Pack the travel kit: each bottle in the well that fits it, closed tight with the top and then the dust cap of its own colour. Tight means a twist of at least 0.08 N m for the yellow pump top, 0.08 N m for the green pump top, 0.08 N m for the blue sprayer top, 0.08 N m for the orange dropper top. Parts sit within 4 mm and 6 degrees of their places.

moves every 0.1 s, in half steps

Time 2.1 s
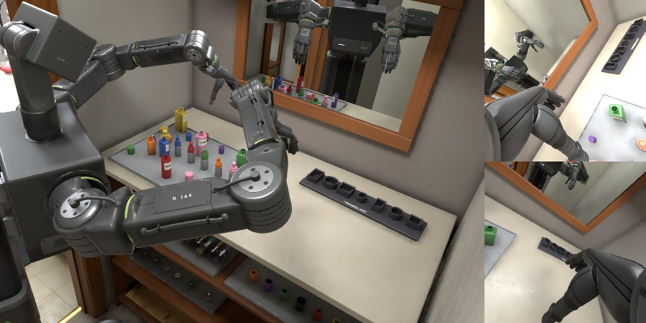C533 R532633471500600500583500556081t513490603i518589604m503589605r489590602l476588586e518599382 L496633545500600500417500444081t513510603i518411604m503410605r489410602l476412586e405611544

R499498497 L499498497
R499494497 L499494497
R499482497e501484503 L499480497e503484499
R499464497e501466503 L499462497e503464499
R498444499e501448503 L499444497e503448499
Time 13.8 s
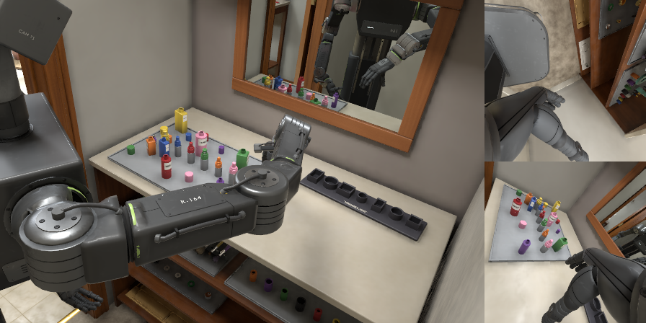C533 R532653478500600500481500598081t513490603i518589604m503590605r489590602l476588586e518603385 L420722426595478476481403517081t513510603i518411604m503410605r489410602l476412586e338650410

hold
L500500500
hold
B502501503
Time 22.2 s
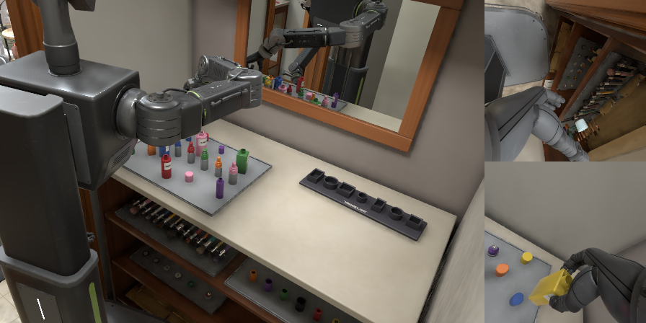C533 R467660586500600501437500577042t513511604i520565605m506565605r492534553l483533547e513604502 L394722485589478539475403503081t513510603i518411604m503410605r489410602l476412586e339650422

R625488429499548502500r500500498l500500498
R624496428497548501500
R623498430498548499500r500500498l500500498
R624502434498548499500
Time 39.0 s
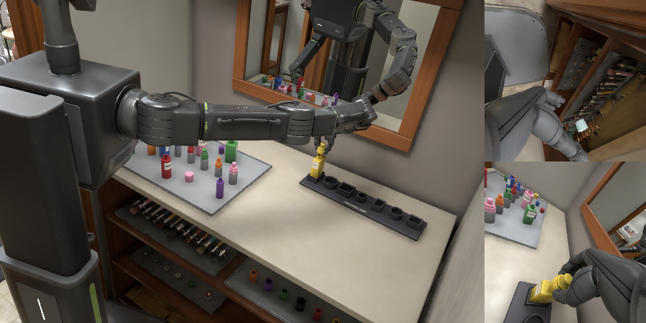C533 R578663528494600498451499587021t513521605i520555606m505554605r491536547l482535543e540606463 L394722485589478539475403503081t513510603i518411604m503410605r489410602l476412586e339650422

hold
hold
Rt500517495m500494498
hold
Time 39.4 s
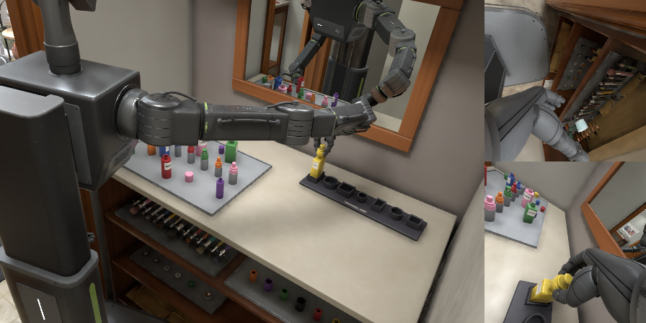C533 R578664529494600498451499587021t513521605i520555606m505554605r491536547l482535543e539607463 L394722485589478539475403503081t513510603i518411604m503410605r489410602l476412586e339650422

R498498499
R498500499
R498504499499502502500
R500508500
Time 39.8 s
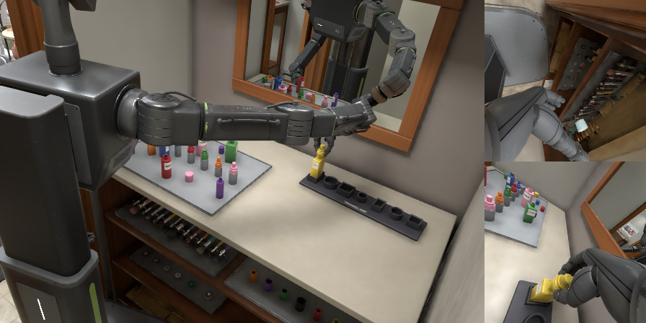C533 R578664529494600498451499587021t512521605i520555606m505555605r491536547l482535543e539607464 L394722485589478539475403503081t513510603i518411604m503410605r489410602l476412586e339650422

R500512500
R500514500
R498512499
hold
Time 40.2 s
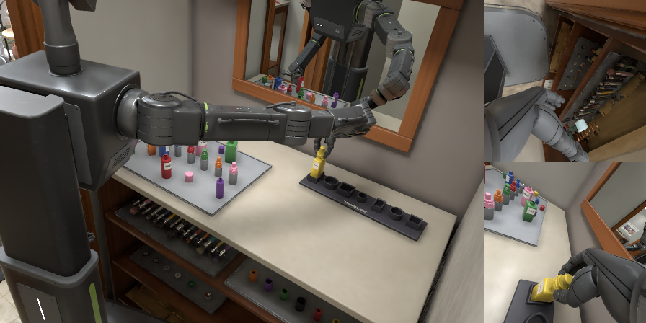C533 R578666529493600498452498588021t512522605i520555606m505555605r491536547l482535543e538609466 L394722485589478539475403503081t513510603i518411604m503410605r489410602l476412586e339650422

R498498499
hold
hold
R498498499
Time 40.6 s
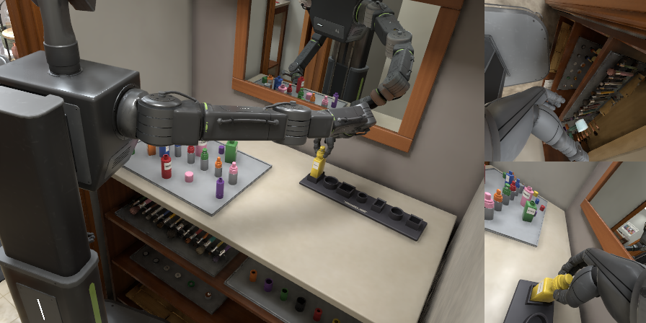C533 R578666529493600498452498588021t512522605i520555606m505555605r491536547l482535543e538609466 L394722485589478539475403502081t513510603i518411604m503410605r489410602l476412586e339650422

hold
hold
R498500499501518498500t503517495
R499500497501540498500
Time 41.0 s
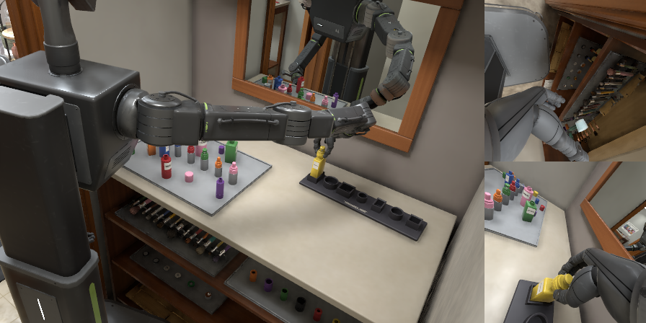C533 R578666529493600498453499588021t512522605i520555606m505555605r491536547l482535543e539608465 L394722485589478539475403503081t513510603i518411604m503410605r489410602l476412586e339650422

R499500496501574498500
R497500495500598500500
R497500495502612501500
R495502496503614499500
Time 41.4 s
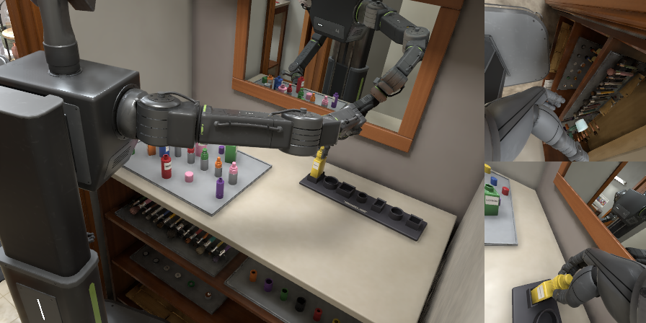C533 R578666529494600499498500600021t513522605i520555606m506555605r491536547l482535543e543604447 L394722485589478539475403502081t513510603i518411604m503410605r489410602l476412586e339650422

R492502498503614499500
R492502499504612499500
R493502502504614499500e503486490
R496502501503618499500
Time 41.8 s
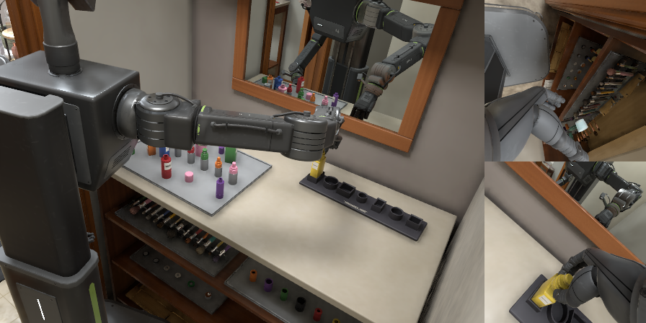C533 R578666528495600504558500582021t513522604i520555606m506555605r491536547l482535543e543601440 L394722485589478539475403502081t513510603i518411604m503410605r489410602l476412586e339650422

R497500501501624496500
R499500502501626496500
R499500502501626496500e495496580
R497500501499626497500
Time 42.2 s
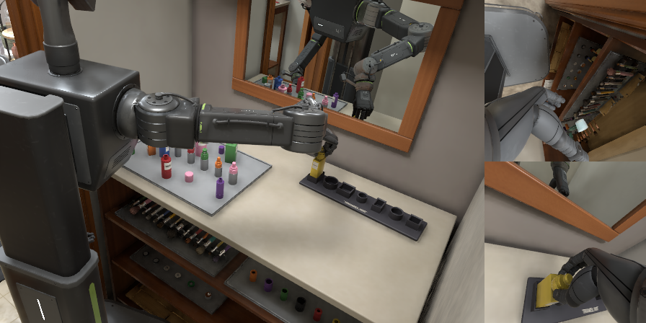C533 R578666528499600507596499526021t513522604i520555606m506555605r491536547l482535543e543601447 L394722485589478539475403502081t513510603i518411604m503410605r489410602l476412586e339650422

R496500499499602497500
R496500501499564497500
hold
hold
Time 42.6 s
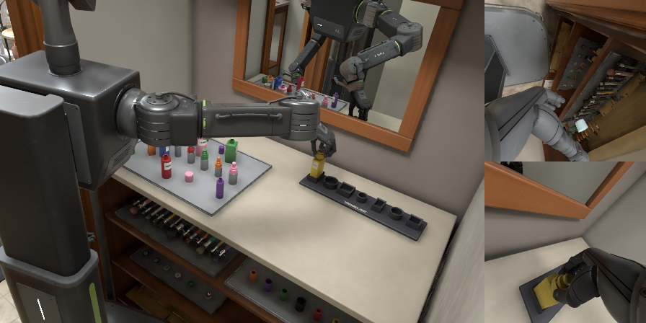C533 R578666529503600507598498482021t512522604i520555606m506555605r491536547l482535543e541601458 L394722485589478539475403503081t513510603i518411604m503410605r489410602l476412586e339650422

R499500497
hold
Rt502511497i499492498m499495499
R498498499499492497500t500503500i500498500m500499500
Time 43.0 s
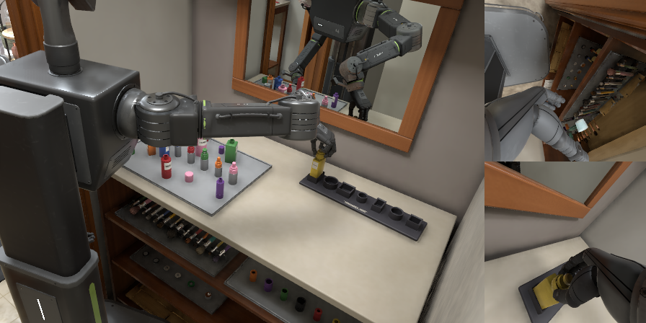C533 R578666529503600506598498482021t512522604i520555606m505555605r491536547l482535543e541601458 L394722485589478539475403502081t513510603i518411604m503410605r489410602l476412586e339650422

R497498501499476496500t500499500i500501500m500501500
R497498501500442494500t500499500i500501500m501502500
R498496499501408492500t500499500i500502500m500502500
R499496497499384491500t500498500i500502500m500502500
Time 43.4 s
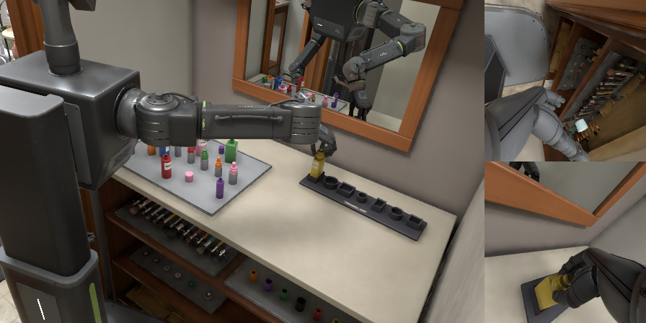C533 R578666529504600507600495507025t513519605i520557606m506558606r491536547l482535543e542601452 L394722485589478539475403503081t513510603i518411604m503410605r489410602l476412586e339650422

R497496495499374491500t500494500i500507500m500506500r500500501l500500501
R497496497495372494500r500498503l500499503
R497496497495374496500t500497500r500499503l501498505e501494450 Le500500500
R500496500497380497500r500499505l500499503
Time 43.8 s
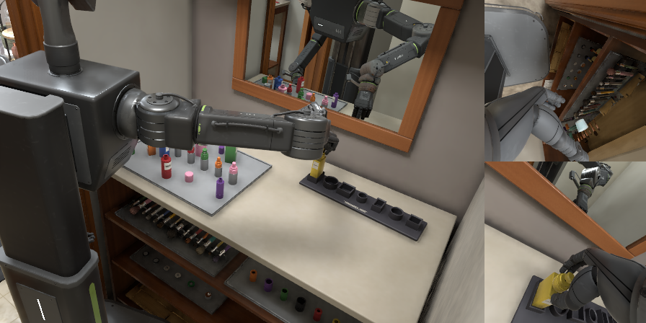C533 R577667528502600505571495570036t513514605i520563606m506563606r491535550l482534546e543601440 L394722485589478539475403502081t513510603i518411604m503410605r489410602l476412586e339650422

R502494501497388497500l500500501
R504494501499392497500r500501503l500500501
R503494503496390499500t500501500r500500502
R500494506498384499500l501500501
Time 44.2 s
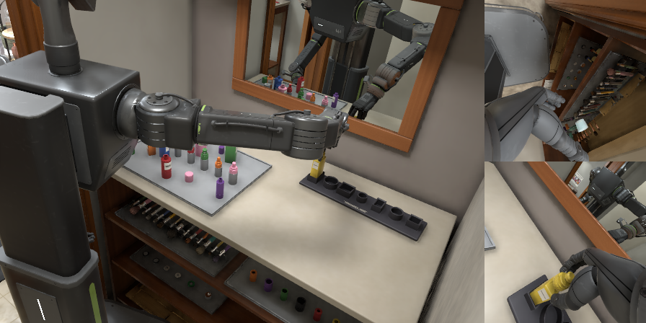C533 R578667528500600502517498599037t513515605i520564606m506564606r491535554l481533548e543601441 L394722485589478539475403502081t513510603i518411604m503410605r489410602l476412586e339650422

R498494508498376499500l501500501
R496494507498386499500r500499501l500500501
R494494505500422500500l500500501
Rl500500501
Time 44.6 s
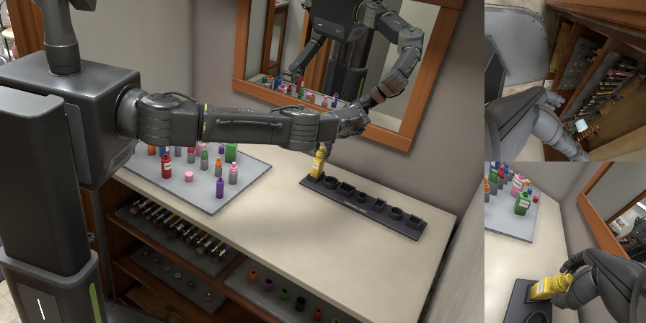C533 R578666529500600501456499590036t513515605i520564606m506564606r491534555l482533549e541606457 L394722485589478539475403503081t513510603i518411604m503410605r489410602l476412586e339650422

hold
hold
Rl501500501
Rt500502500i500495500m500498500
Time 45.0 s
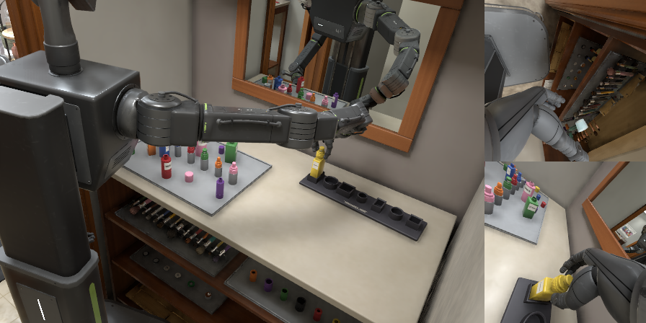C533 R577666529500600501451499587036t513515605i520564606m506564606r491534555l482533549e541606459 L394722485589478539475403502081t513510603i518411604m503410605r489410602l476412586e339650422

Rt500506500i500492500m500494500
Ri500492500
Rt500505499i500492499m500494499
Rt500503500i500492499m500494500
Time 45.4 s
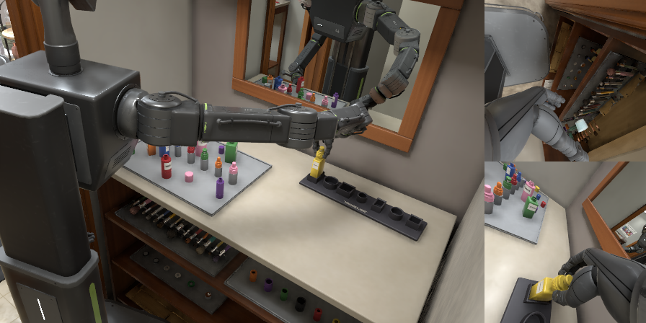C533 R577666529500600500452499588024t513520605i520556606m506558605r491533555l482533550e541606459 L394722485589478539475403503081t513510603i518411604m503410605r489410602l476412586e339650422

Rt500501500i500497499m500494500
Rt500506499i499496499m500499499
Rt501514497i499495498m499498498r500500498l500500498
R498498499500502500500t501516496i499494498m499497498
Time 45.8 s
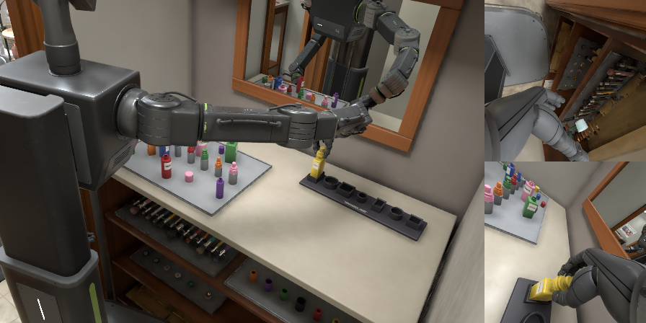C533 R577666529500600500452499588023t513519605i520554606m506555605r491533555l482533550e541606459 L394722485589478539475403503081t513510603i518411604m503410605r489410602l476412586e339650422

R498498499498534499500t501513496r500500497
R498500499498574499500t501513497i498491498m500494498l501500498e515472421
R499500497498608499500t501512497r500500498
R497500495501620498500t502513497m500493498r500500498l501500498
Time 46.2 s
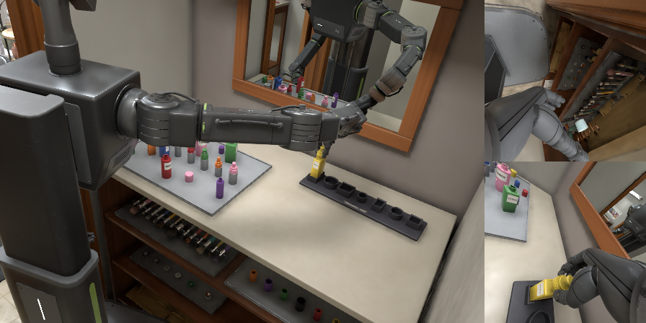C533 R578666529500600498481502598021t512521604i520554606m505555605r492533552l482533547e542603450 L394722485589478539475403503081t513510603i518411604m503410605r489410602l476412586e339650422

R495500496503622499500t502516496i498490497r500500498l500500498
R494498500504618499500t502518495m500493497r500500498
R495498503504618499500r500500498l500500498
R497498503505624497500t503517495i498490497m500492497r500501498
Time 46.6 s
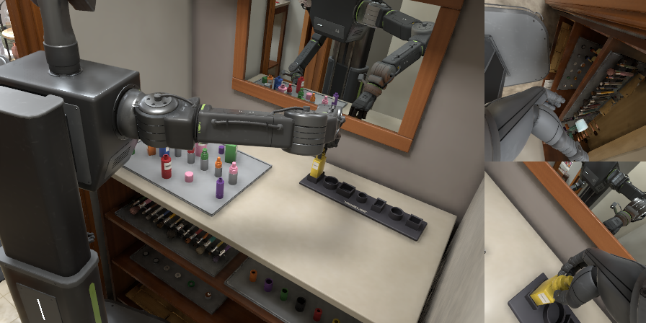C533 R577666528499600498546502589021t511521604i520553606m505555605r492533550l482533545e543600441 L394722485589478539475403502081t513510603i518411604m503410605r489410602l476412586e339650422

R499498502503630497500l500501499
R501496503501636496500e494488565
R502496501499636496500
R502496501499636496500r500501499l500501499
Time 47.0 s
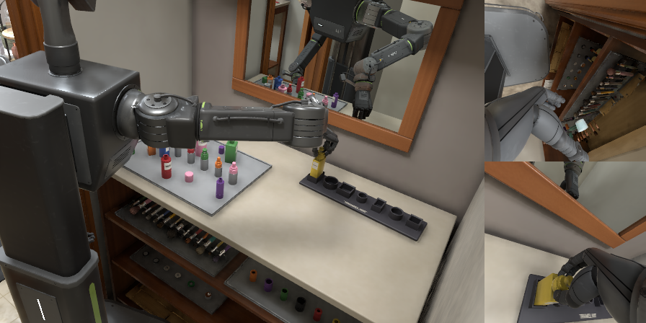C533 R578666529498600500594501535021t512521604i520553606m505555605r492534548l482534544e542598449 L394722485589478539475403502081t513510603i518411604m503410605r489410602l476412586e339650422

R498498499497620495500
R496498499499582497500
Re489494541
Rt503515496i499490497m500493498r500501499
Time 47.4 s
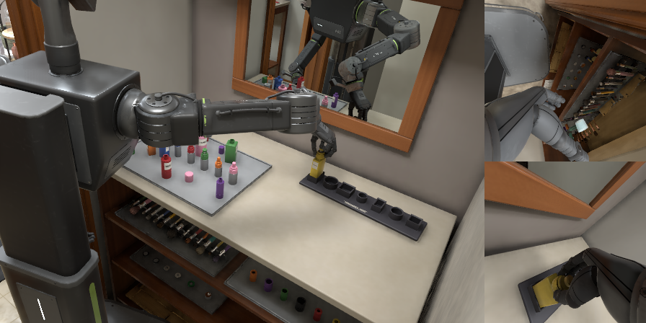C533 R578666529500600501599500485021t512521604i520553606m505555605r492535548l482535543e540598461 L394722485589478539475403503081t513510603i518411604m503410605r489410602l476412586e339650422

R498496499498504499500t503512497i499492497m500495498
hold
Ri498492498
Rt502511498i499493499m500496499
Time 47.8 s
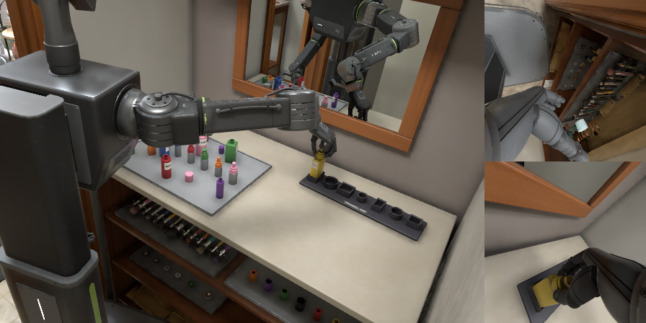C533 R578666529500600500598500481021t512521604i520553606m505555605r492536547l482535543e540597463 L394722485589478539475403502081t513510603i518411604m503410605r489410602l476412586e339650422

R496498499500494500500t501505499i500497499m500498499
R497498497500484500500t500499500i500500499m500501500
R497498497500452500500t500499500i500501500
R499498497500416500500t500499500i500502500m500502500
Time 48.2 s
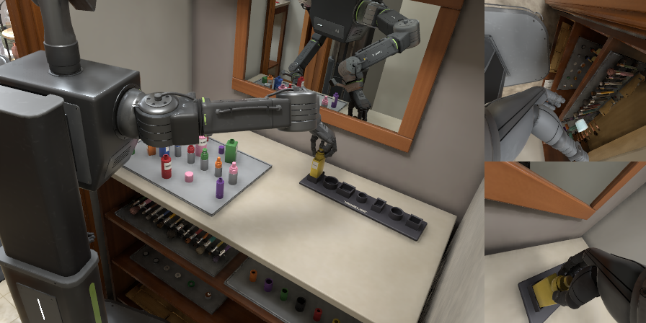C533 R578666529500600500599500490024t512519605i521555606m505556605r492536547l482535543e541597460 L394722485589478539475403503081t513510603i518411604m503410605r489410602l476412586e339650422

R499498497500388500500t500498500i500502500m500502500
R496496499500374500500t500496500i500505500m500504500
R496496499502370501500t500495500i499508500m500506500r500498502l500499501
R496496499502370501500t500498500r500498505l500498504
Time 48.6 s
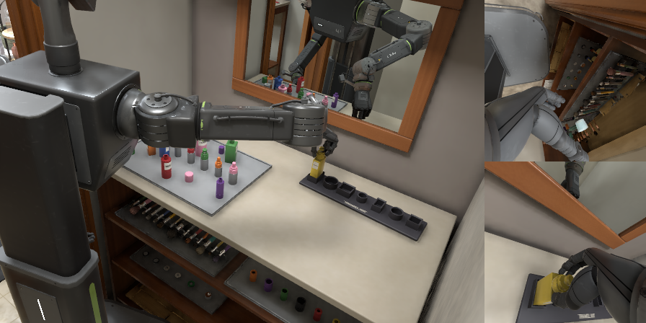C533 R577667529499600498585501552033t512515605i521560606m505561605r492535547l482535543e543599447 L394722485589478539475403502081t513510603i518411604m503410605r489410602l476412586e339650422

R499496497502374501500r500499504l500499503
R501496498504380499500r500500503
R503496499504384499500l501499504
R502496501504384501500r500500502
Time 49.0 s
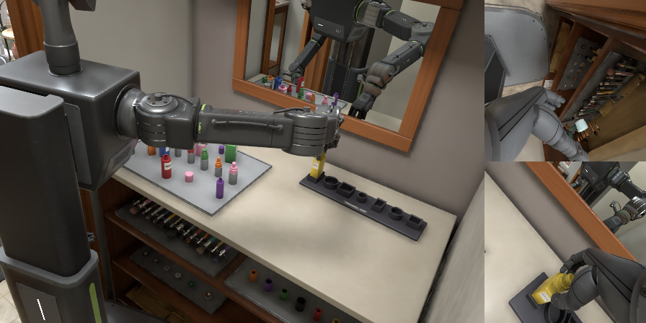C533 R577667528500600498533502594036t512515605i520564606m505564605r492534552l482533547e543600442 L394722485589478539475403502081t513510603i518411604m503410605r489410602l476412586e339650422

R501494503504380501500e496516560
R498494506504376501500r500500502
R498494506506386502500r500500502
R496494505506422502500
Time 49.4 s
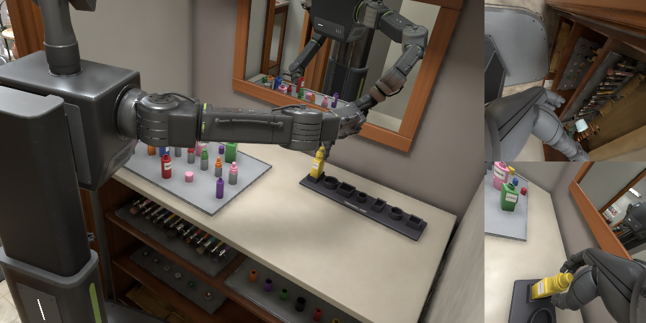C533 R578666528501600498467502594036t512515605i520564606m505564605r492534554l482532550e542604454 L394722485589478539475403502081t513510603i518411604m503410605r489410602l476412586e339650422

hold
hold
hold
hold
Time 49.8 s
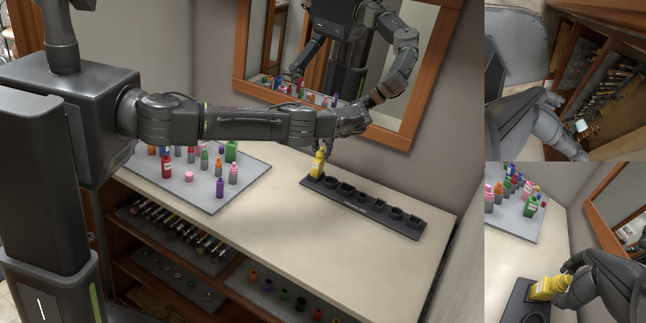C533 R578666529500600500451500587036t512515605i520564606m505564605r492534555l482532550e540606460 L394722485589478539475403503081t513510603i518411604m503410605r489410602l476412586e339650422

hold
hold
Rt500505500i500494500m500496501
hold
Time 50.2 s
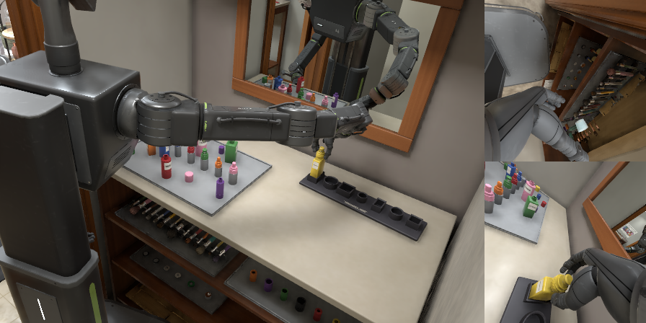C533 R578666529500600500451500587034t512516605i520563606m505563605r492534555l482532550e541606460 L394722485589478539475403503081t513510603i518411604m503410605r489410602l476412586e339650422

Rt500505500i500493500m500495500
Rt500505500i500493500m500494500
Rt500505500i500493500m500494500
Rt500500499i500498500m500494500
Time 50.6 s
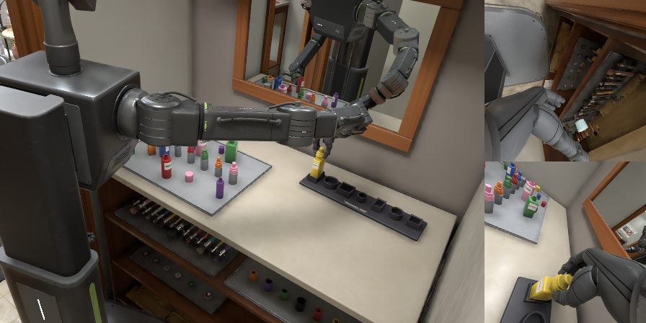C533 R578666529500600500451500587024t512520605i520556606m505556606r492534555l482532550e540606460 L394722485589478539475403502081t513510603i518411604m503410605r489410602l476412586e339650422

R496498499500516500500t500504499i499495499m500498499
R496500499498554499500t501511498i499493498m500497498r500500499l500501499
R497500497498592499500t502516497i499492498m500496498r500500497l500500498
R497498497500612500500t502516496i499492497m500495498e514466404
